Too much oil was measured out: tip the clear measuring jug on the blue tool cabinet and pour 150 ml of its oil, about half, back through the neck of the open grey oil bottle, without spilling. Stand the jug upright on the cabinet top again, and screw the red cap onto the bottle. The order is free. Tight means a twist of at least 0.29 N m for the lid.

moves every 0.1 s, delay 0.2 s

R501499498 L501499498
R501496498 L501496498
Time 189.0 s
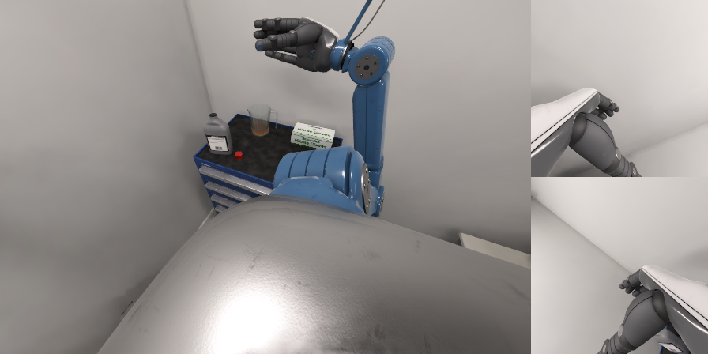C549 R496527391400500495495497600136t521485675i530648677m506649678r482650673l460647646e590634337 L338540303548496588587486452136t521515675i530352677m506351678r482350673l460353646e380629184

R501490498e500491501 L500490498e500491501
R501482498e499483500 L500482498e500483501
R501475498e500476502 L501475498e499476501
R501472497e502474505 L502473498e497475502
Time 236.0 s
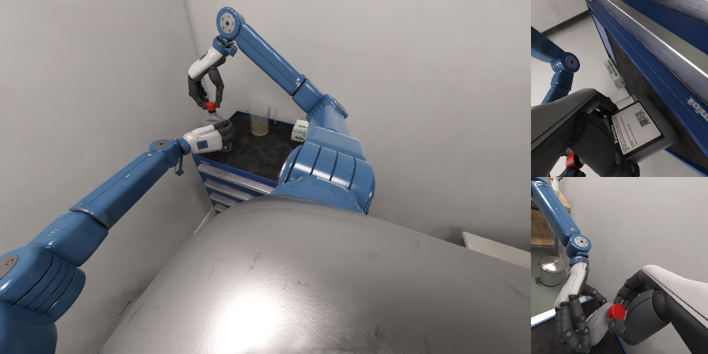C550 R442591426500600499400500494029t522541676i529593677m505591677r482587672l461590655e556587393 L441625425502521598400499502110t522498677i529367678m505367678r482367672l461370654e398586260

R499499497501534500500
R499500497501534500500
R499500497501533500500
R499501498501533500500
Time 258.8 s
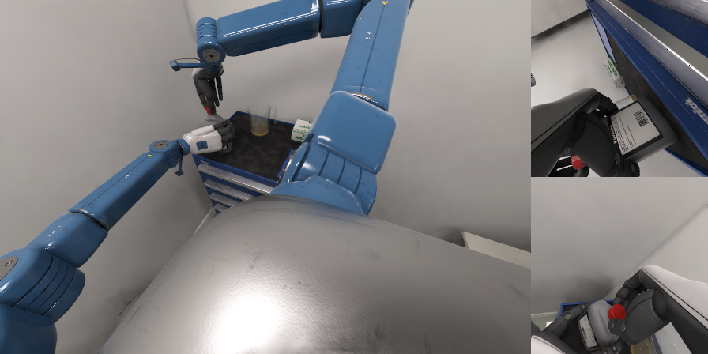C550 R441595425500600500450500587030t521541677i530591679m506592678r482585673l461588655e567512386 L441625425502521598400499502110t522498677i529367678m506367678r482367673l461369654e398587259

Rt500499500i500501500m500501500
Rr500501500l500501500
Ri500501500m500501500r500502500l500502500
Rt500501500i500501500m500501500r500502500l500502500
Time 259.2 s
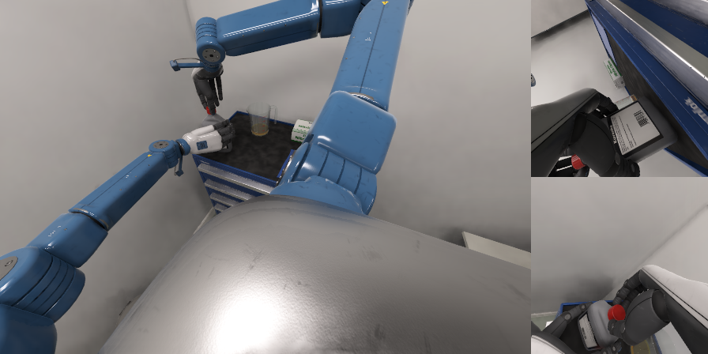C550 R440595425500600500450500586034t520538677i530593679m505594679r482586673l461588655e567512386 L441625425502521598400499502110t522498677i529367678m506367678r482367673l461369654e398587259

Rt500499500i500503500m500503500r500504500l500504500
Rt501495499i500507499m500506499r500508500l500508500
Rt501494499i500507499m500506499r500512500l500512500
Rr500510500l500510500
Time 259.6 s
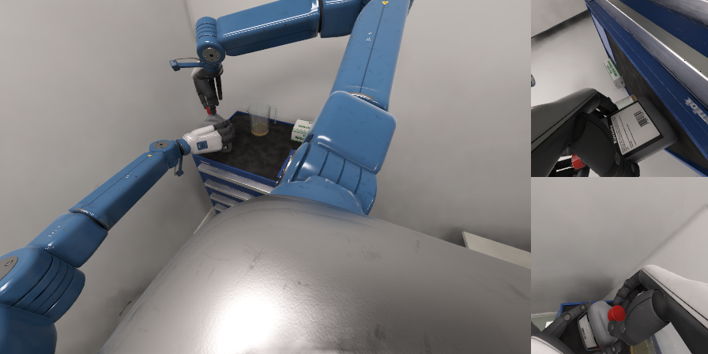C550 R440595425500600500450500586040t520535677i531596678m505597678r482591673l461594655e567512386 L441625425502521598400499502110t522498677i529367678m506367678r482367673l461369654e398587259

Rt500499500i499501500m500501500
hold
hold
Rt500501500
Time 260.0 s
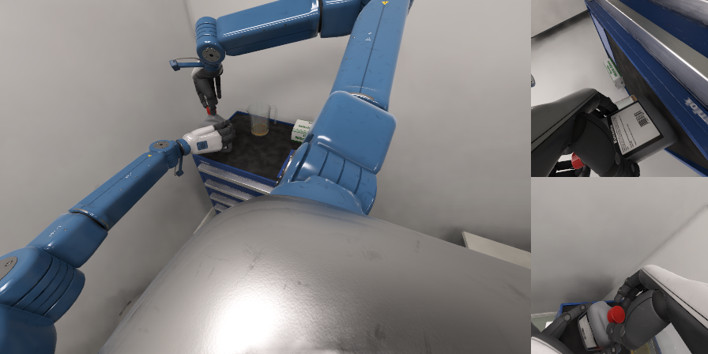C550 R440595426500600500450500586047t521532676i530600678m505600678r482601673l461604655e567512386 L441625425502521598400499502110t522498677i529367678m506367678r482367673l461369654e398587259

R501498498500499500500
R501498498500489500500
R501498498500478499500
R502498498500472500500
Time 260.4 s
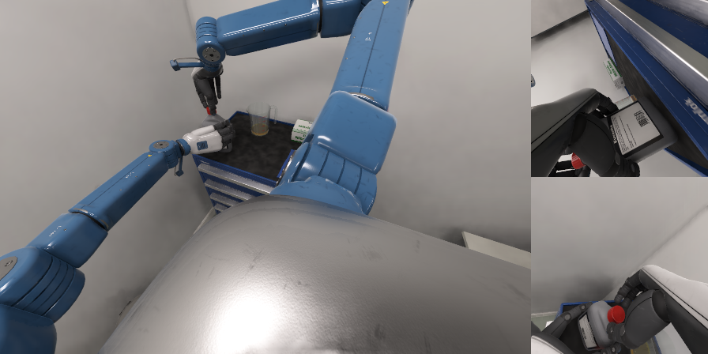C550 R440595425500600500445500583046t521533676i530600678m505600678r482601673l461604655e569512386 L441625425502521598400499502110t522498677i529367678m506367678r482367673l461369654e398587259

R503499498500470500500
R503498499500471501500
R502498499500472501500
R502498499499473501500
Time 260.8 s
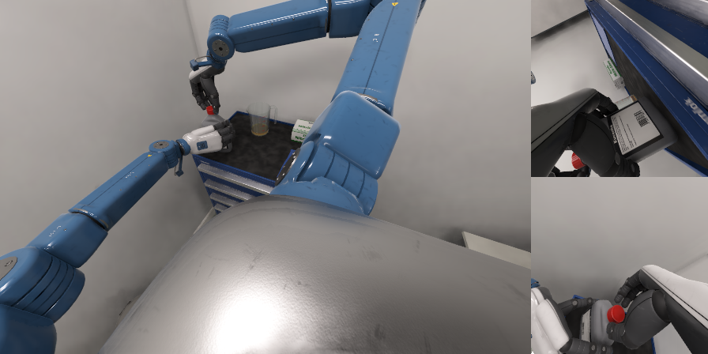C550 R441595425501600500416501554046t521533676i530600678m505600678r482601673l461604655e574514384 L441625425502521598400499502110t522498677i529367678m506367678r482367673l461369654e398587259

R502499499499473500500
R502499499499472500500
R501499498499470500500
R501499498499468500500
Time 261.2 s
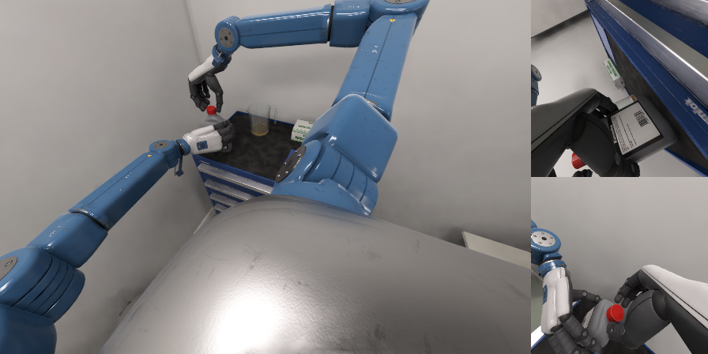C550 R441595425500600501401500516046t521533676i530600678m505600678r482601673l461604655e575524386 L441625425502521598400499502110t522498677i529367678m506367678r482367673l461369654e398587259

R501499499499467499500
R501499499499467499500
R502499499499468499500
R502499498499469499500
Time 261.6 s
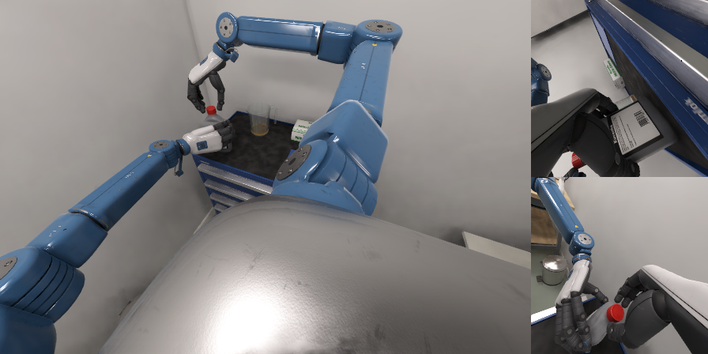C550 R441594426499600501405500470046t521533676i530600678m505600678r482601673l461604655e569539392 L441625425502521598400499502110t522498677i529367678m506367678r482367673l461369654e398587259

R502500498499471498500
R502500498500472498500
R501500498500472498500
R501499498500470498500
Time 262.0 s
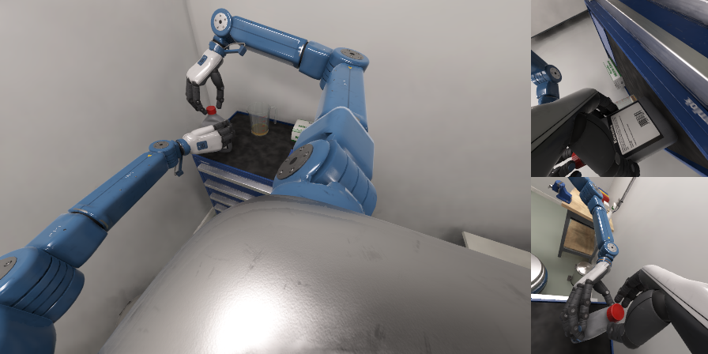C550 R442594426498600500426499433046t521533676i530600678m505600678r482601673l461604655e557555398 L441625425501521598400499502110t522498677i529367678m506367678r482367673l461369654e398587259

R501499498500470497500
R501499498500479497500
hold
R502499498500498498500
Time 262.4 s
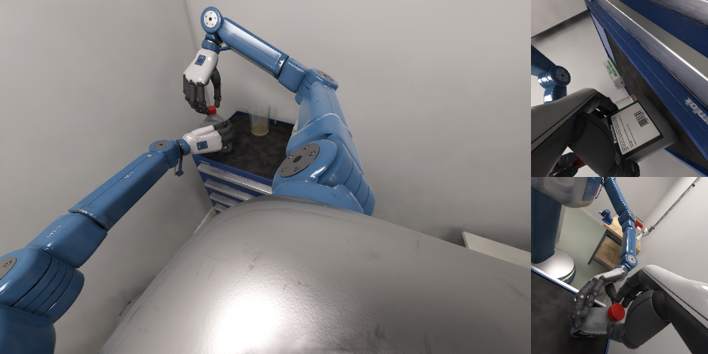C550 R442594426498600500456499410046t521533676i530600678m505600678r482601673l461604655e540568401 L441625425501521598400499502110t522498677i529367678m506367678r482367673l461369654e398587259

hold
hold
R500498498
hold
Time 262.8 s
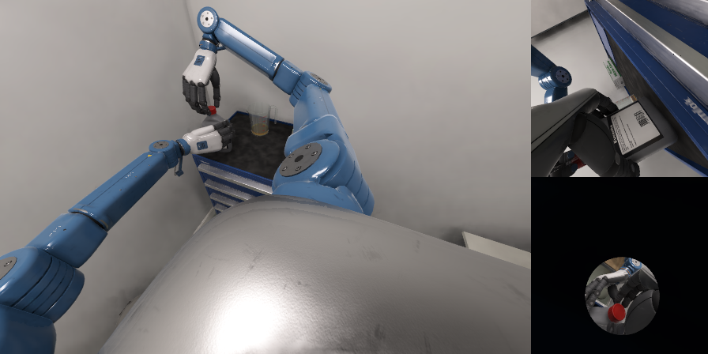C550 R442595426500600500458500409046t521533676i530600678m505600678r482601673l461604655e539569402 L441625425502521598400499502110t522498677i529367678m506367678r482367673l461369654e398587259

Rt500502500i500497500m500497500r500497500l500497500
Rt500506500i500494500m500494500r500493500l500493500
Rt500509500i500491500m500491500r500490500l500490500
Rt500510500i500495500m500495500r500495500l500495500
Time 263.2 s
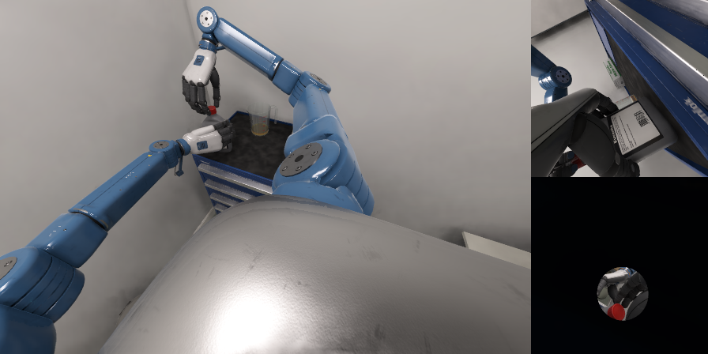C550 R442594426500600500458500409041t521535676i530597678m505597678r482598673l461600655e538569402 L441625425502521598400499502110t522498677i529367678m506367678r482367673l461369654e398587259

Rt500498500i500501500m500495500r500495500l500495500
Rt501510497i500493498m501498499
Rt502524493i500485496m501494498
Rt503529491i499483495m501493497
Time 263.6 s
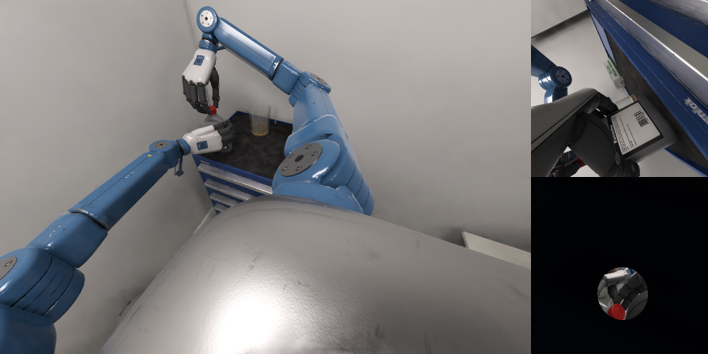C550 R442594426500600500458500409033t521539676i530594678m505593678r482590673l461593655e538569402 L441625425502521598400499502110t522498677i529367678m506367678r482367673l461369654e398587259

Rt502524493i499486496m500493497
Rt502524493i499484496m500492497r500498500l500498500
Rt503528491i499482495m500490497
Rt503532489i499480494
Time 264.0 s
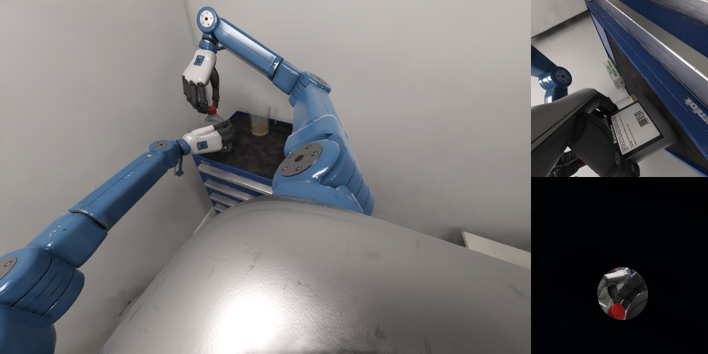C550 R442594426500600500458500409030t521541676i530593678m506593678r482589673l461591655e538569402 L441625425502521598400499502110t522498677i529367678m506367678r482367673l461369654e398587259

R501499498m501489496
R501499498500505500500t504535488i499479494
R501499498501516500500
R501499498501524500500
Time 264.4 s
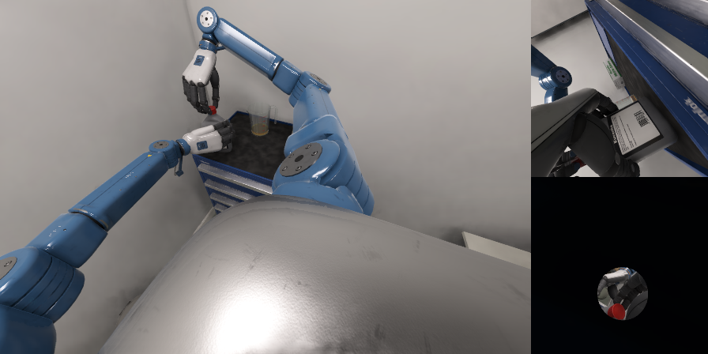C550 R442594426500600499456500410030t521542676i530593678m506593678r482587673l461590655e539569402 L441625425502521598400499502110t522498677i529367678m506367678r482367673l461369654e398587259

R502498498501527501500i498479493
R501498498500528501500
R500498499501528502500
R500498499501528502500t510534488i498481494m500486495
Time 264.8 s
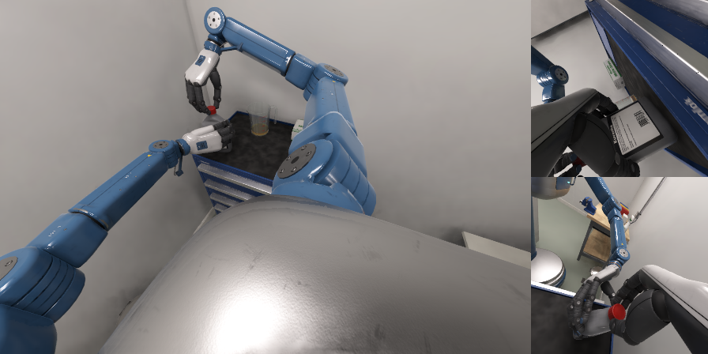C550 R442595425502600499427501432030t517542676i531592678m506594678r482587673l461590655e553559399 L441625425502521598400499502110t522498677i529367678m506367678r482367673l461369654e398587259

R501499498500499500500 L501498498500500500500
Rt514534488
hold
R500499499 L499499499r500506501
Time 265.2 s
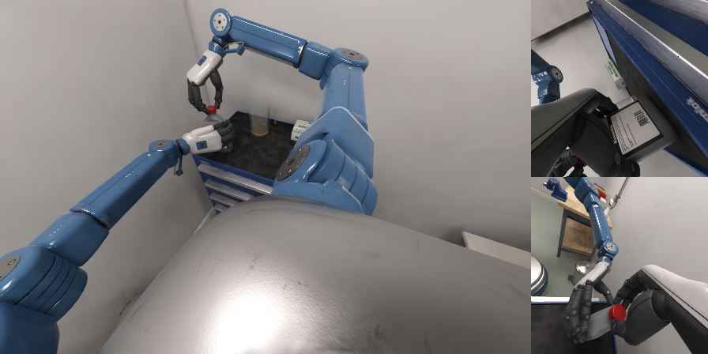C550 R442594425501600499421501439029t518542676i531592678m505594678r482587673l461590655e557555398 L441625425503521598400499503110t523498677i529367678m506367678r482367673l461369654e398587260

hold
R502499497 L501498497
R501499498501503500500 L501498498
R500498499500506500500
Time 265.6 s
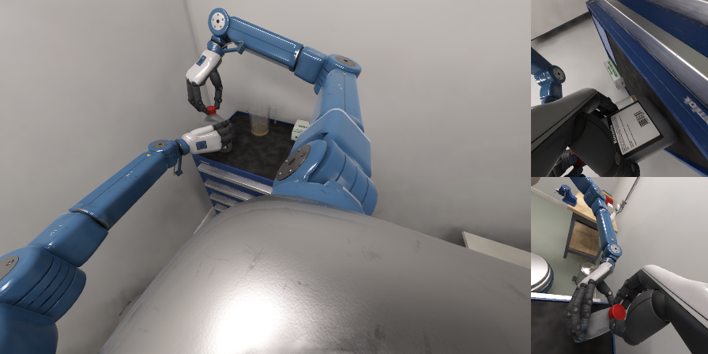C550 R442595425502600499422501438030t519542676i531592678m505594678r482587673l461590655e557556398 L441625425503521598400499503110t522498677i529367679m506367678r482367673l461369654e399587259

R501498498500508500500t511534488m501487496
R501498498501509500500
R501498498500500500500 L501498498500500500500
hold
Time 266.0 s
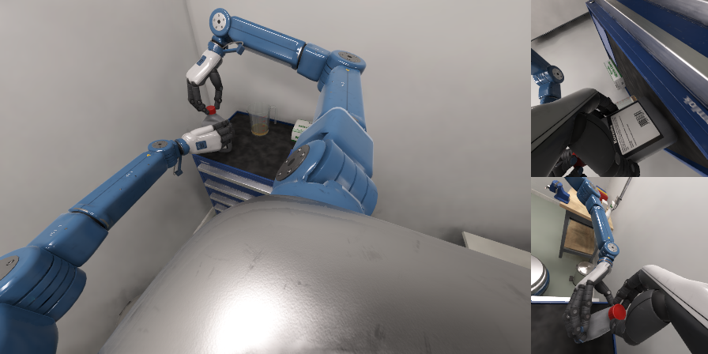C550 R442595425502600499416501445030t518542676i531592678m506594678r482587673l461590655e560551397 L441625425503521598400499504110t522498677i529367678m506367678r482367673l461369654e399587259

Rt513534488m500487495 Lr501505500
R501499498
L501498498
hold
